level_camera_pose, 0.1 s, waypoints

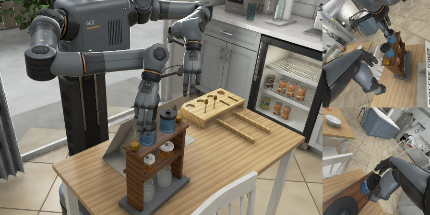R -18 581 883, 1 100 0, -29 0 -96, 73, tips 16 2 124, 28 91 125, 6 92 125, -13 41 63. L 116 548 1085, 0 100 0, 0 0 100, 73, tips 17 -2 123, 28 -91 124, 6 -91 124, -13 -40 66. Base. Camera 937, 2 51 86, 100 -3 0
R495645471501600500471500404073t500500500i500500500m500500500r500500500 L529637521500600500500500600073t500500500i500500500m500500500r500500500 B500500500

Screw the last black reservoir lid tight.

R496645471500600500480500402074r500500502 L529637521500600500500500600074m500499500
